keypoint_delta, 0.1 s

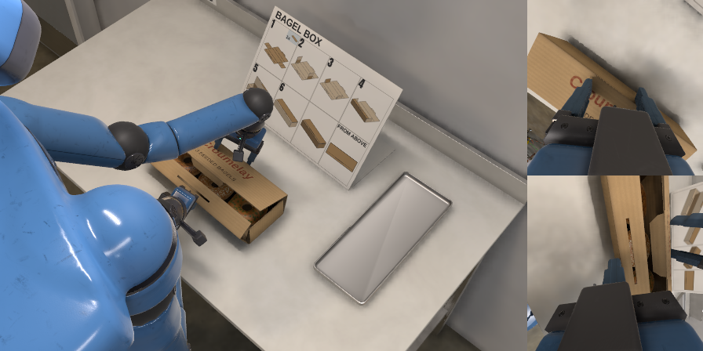R -175 1295 858, 18 75 64, 54 -62 57, 0. L -69 1275 1004, -26 95 16, 89 30 -35, 80. Base. Camera 1356, 0 81 59, 100 0 0

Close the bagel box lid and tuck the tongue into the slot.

R501499501500498503500498502 L503501497490499505500496503 B500500500
